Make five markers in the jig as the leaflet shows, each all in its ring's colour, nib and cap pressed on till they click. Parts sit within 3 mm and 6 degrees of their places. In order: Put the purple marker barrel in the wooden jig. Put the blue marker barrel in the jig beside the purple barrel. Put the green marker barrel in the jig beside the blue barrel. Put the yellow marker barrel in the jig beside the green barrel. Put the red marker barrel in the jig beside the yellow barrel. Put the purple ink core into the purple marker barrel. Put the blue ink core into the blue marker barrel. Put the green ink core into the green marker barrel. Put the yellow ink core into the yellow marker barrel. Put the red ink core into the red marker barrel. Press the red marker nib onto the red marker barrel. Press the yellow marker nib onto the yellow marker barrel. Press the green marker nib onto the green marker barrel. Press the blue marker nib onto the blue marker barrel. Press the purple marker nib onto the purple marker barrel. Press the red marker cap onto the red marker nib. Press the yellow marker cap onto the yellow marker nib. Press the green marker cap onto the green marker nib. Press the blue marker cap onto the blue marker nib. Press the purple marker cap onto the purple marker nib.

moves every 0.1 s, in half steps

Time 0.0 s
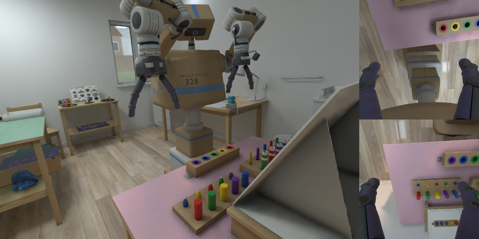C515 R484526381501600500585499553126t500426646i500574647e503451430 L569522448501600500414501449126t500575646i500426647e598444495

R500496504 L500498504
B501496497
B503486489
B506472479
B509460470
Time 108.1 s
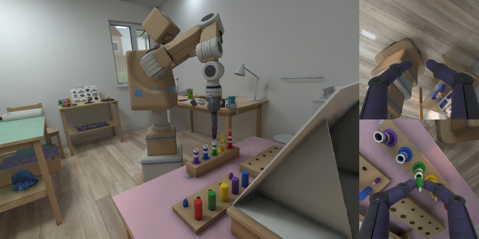C515 R534560413500600500514500599008t500488645i500513646e538456455 L565545594500600501591501459022t500520646i500480647e527457629

R500506500
R500512500
R500514500
R500514500
R498514500
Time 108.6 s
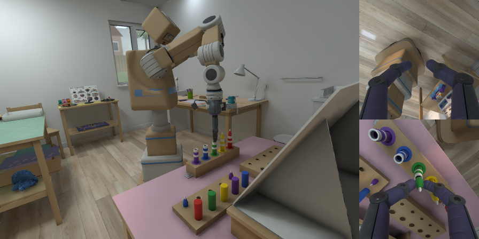C515 R534563413500600501514499599008t500488645i500513646e540459454 L565545594500600501591501459022t500520646i500480647e527457629

R498514498
R498514498
R498512498
hold
Rt500511496i500484494
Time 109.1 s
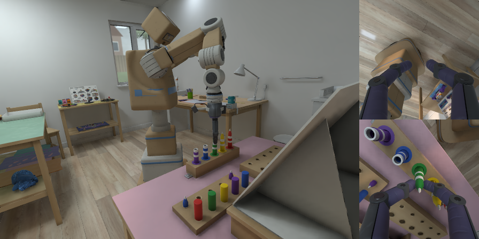C515 R534566413500600500514500599008t500488645i500512645e541461453 L565545594500600501591501459022t500520646i500480647e527457629

R498502500t500504499i500494499
R498498500t500499500i500501500
R496498500t500497500i500503500
Rt500495500i500504500
Rt500492500i500508500
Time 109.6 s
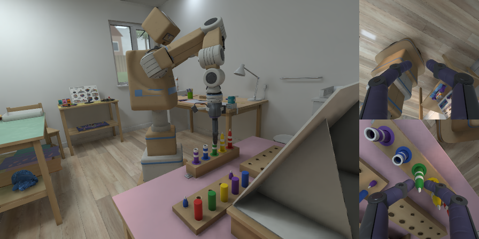C515 R534566413500600501514499599015t500484646i500516646e541461453 L565545594499600501591501459022t500520646i500480647e527457629

Ri500506500
hold
hold
R498496498
hold
R498498498
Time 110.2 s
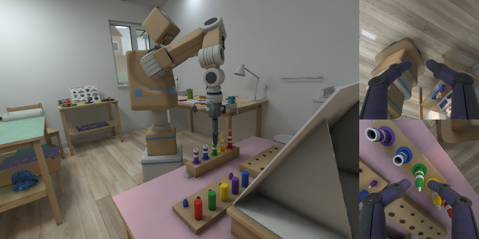C515 R534566412500600500514499599027t500478646i500522646e540461453 L565545594500600501591501459022t500520646i500480647e527457629

hold
hold
hold
R498478500
R498454500
R496428498e471446518
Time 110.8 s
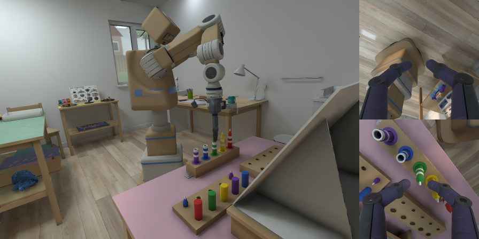C515 R534560412500600500514500599027t500478646i500522646e539458454 L565545594500600501591501459022t500520646i500480647e527457629

R489418489
R476448457
R462488424
R453522409
R450536405
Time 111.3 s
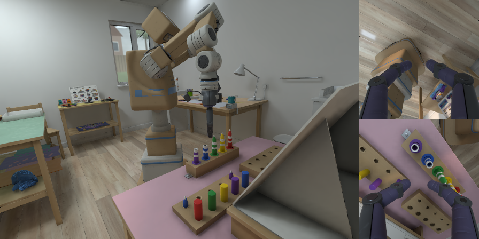C515 R526554396500600501514499599027t500478646i500522646e534452443 L565545594500600501591501459022t500520646i500480647e527458629

R451540407
R451536411
R453534411
R455534414e469534416
R455536416e461536418
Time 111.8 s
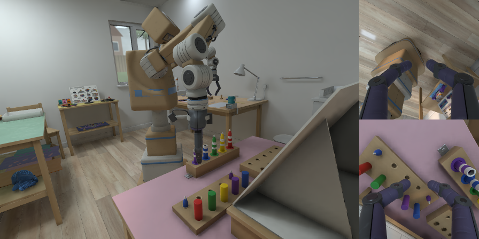C515 R514565372500600501514499599027t500478646i500522646e529462416 L565545594500600501591501459022t500520646i500480647e527457629

R455540414
R455538418
R458534426
R466526440
R476516459
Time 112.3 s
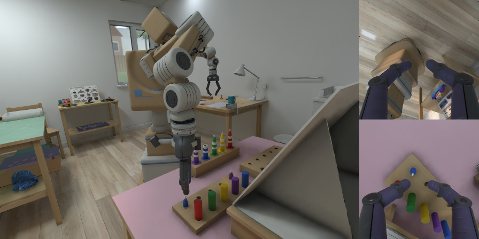C515 R504574353500600501514499599027t500478646i500522646e516472397 L565544594500600501591501459022t500520646i500480647e527458629

R487506481
hold
R500496500
hold
hold
hold
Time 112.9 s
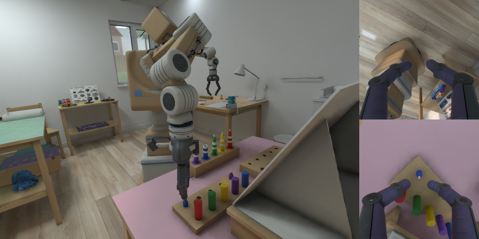C515 R503575351500600501514499599027t500478646i500522646e514474395 L565545594500600501591501459022t500520646i500480647e527458629

hold
R500496504
hold
hold
hold
R498512502
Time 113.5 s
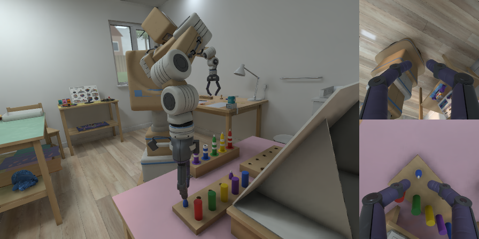C515 R503575351500600501514499599027t500478646i500522646e514474396 L565545594500600501591501459022t500520646i500480647e527458629

R496530502
R496540502
R498540502t500504500i500496500
R498528502
R496512502t500504500
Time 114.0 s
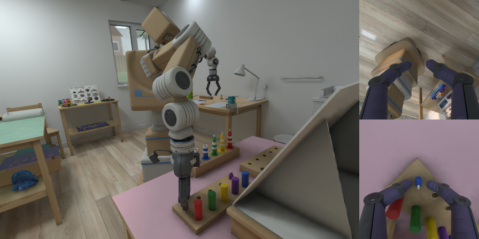C515 R503584352500600501514499599022t500481646i500519646e513480394 L565545594500600501591501459022t500520646i500480647e527458629

R498502502t500504500i500496500
Rt500504500
Rt500504500i500496500
Rt500504500i500496500
Rt500499500i500496500
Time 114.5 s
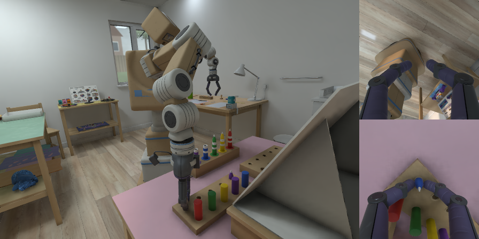C515 R503585351500600500514500599013t500485646i500514646e513480393 L565545594500600501591501459022t500520646i500480647e527458629

R498496502i500499500
R498480502t500506498i500493497
R498460504t500512496i500485494
R503434516t500516493i500479490
R510418529t500514494
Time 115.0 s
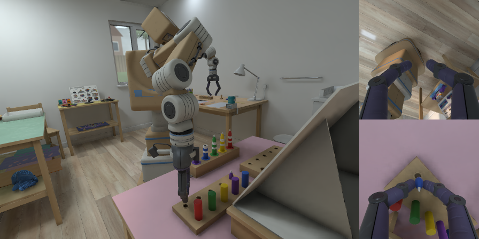C515 R503578353500600500514500599009t500487645i500512646e515475396 L565545594500600501591501459022t500520646i500480647e527458629

R519426551
R526442573
R529462588
R532474596
R534480600
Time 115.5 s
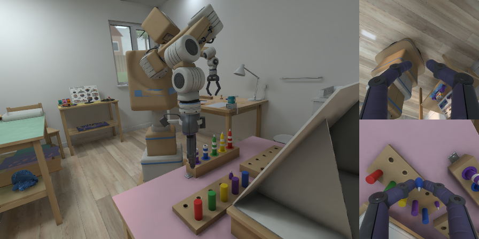C515 R511564371501600500514500599009t500487645i500512646e527463413 L565545594500600501591501459022t500520646i500480647e527458629

R532480598
R532478598
R533478594e525472589
R535482592
R531488586
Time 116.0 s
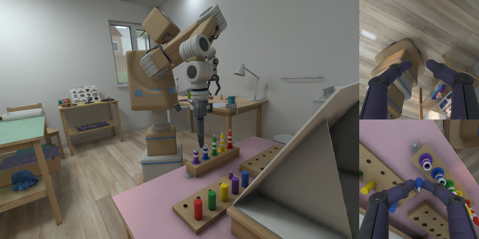C515 R520560396501600500514500599009t500487645i500512646e536456436 L565545594500600501591501459022t500520646i500480647e527457629

R522496565
R514504539
R505504516
hold
R498498500
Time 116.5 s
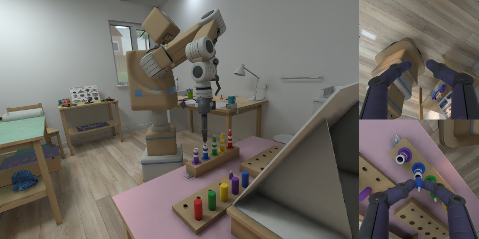C515 R524560406500600500514500599009t500487645i500512646e538456446 L565545594500600501591501459022t500520646i500480647e527457629

hold
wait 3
R498498498
hold
hold
hold
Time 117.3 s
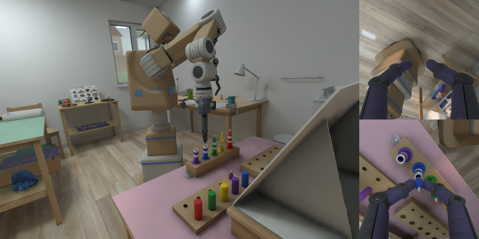C515 R524560406500600501514499599009t500487645i500512646e538456445 L565545594500600501591501459022t500520646i500480647e527457629

R498504500
R500510500
R500512500
R498514498
R498516500
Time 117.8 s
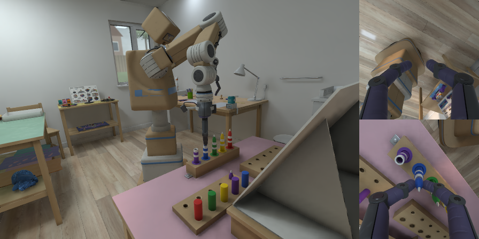C515 R524564405500600501514499599009t500487645i500512646e539459444 L565545594500600501591501459022t500520646i500480647e527457629

R498514500
R498514500
R498512500
hold
Rt500510496i500485494
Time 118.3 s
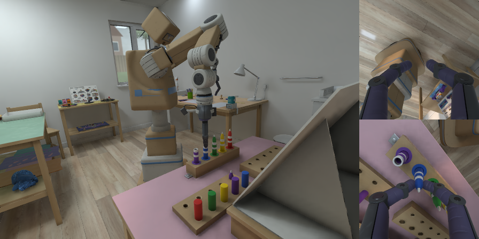C515 R524566406500600500514500599008t500487645i500512645e540461443 L565545594500600501591501459022t500520646i500480647e527457629

R498502500t500504499i500495499
R498496498t500499500i500501500
Rt500497500i500503500
Rt500495500i500504500
Rt500492500i500508500
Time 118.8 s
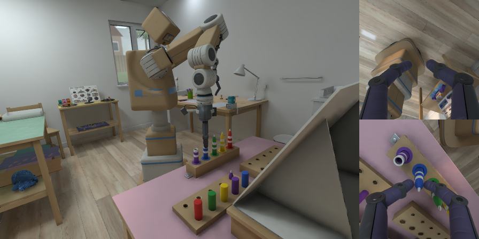C515 R524566405500600501514499599017t500482645i500516646e540461443 L565545594500600501591501459022t500520646i500480647e527457629

Ri500507501
Rt500497501
R498494502
R498478500
R500456500
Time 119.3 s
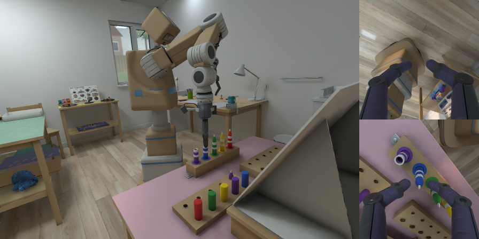C515 R524563405500600500514499599027t500478646i500522646e539460444 L565545594500600501591501459022t500520646i500480647e527457629

R502428496
R505420488e469444522
R522468465e487482487
R537528442e511530449
R546564429e520558431
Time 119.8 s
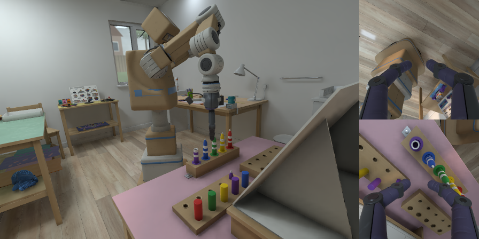C515 R530557397500600501514499599027t500478646i500522646e536454442 L565545594500600501591501459022t500520646i500480647e527457629

R546572427e514564427
R542568433
R537562442
R527548454
R518532469
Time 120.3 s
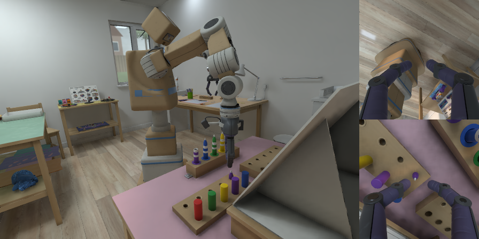C515 R540573381500600501514499599027t500478646i500522646e537469425 L565545594500600501591501459022t500520646i500480647e527458629

R509516483
hold
hold
hold
hold
hold
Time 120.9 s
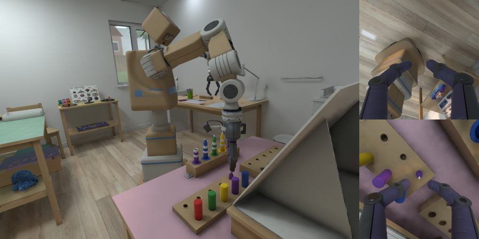C515 R541575380500600501514499599027t500478646i500522646e537471423 L565545594500600501591501459022t500520646i500480647e527458629

R498514502
R498532502
R498542500
R500540500t500506500i500495500
R498530502
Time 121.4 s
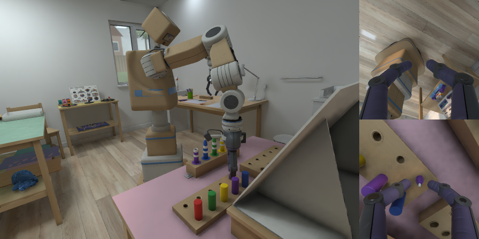C515 R541582380500600501514499599027t500478646i500522647e538478421 L565545594500600501591501459022t500520646i500480647e527458629

R496514502t500506500i500495500
Rt500506500i500495500
Rt500506500i500495500
Rt500506499i500495500
R500502504t500502499i500498499
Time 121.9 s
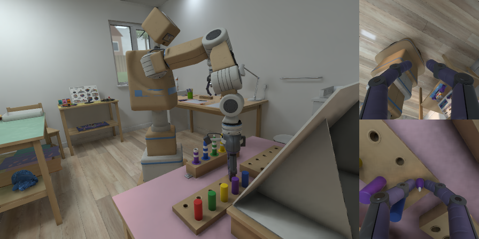C515 R541585379500600500514500599012t500487647i500515647e538479421 L565545594500600501591501459022t500520646i500480647e527458629

Rt500507497i500490496
R498498504t500513494i500483492
R498484504t500516493i500478490
R498462502
R492434506
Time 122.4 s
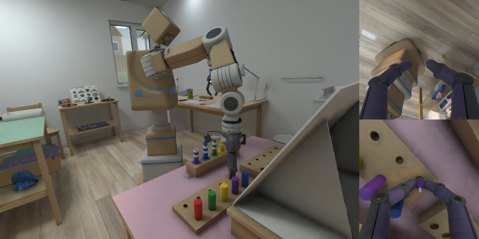C515 R541582380500600500514500599008t500488646i500513646e538477422 L565545594499600501591501459022t500520646i500480647e527458629

R485412513
R469408524
R452416535
R432436544
R419458553
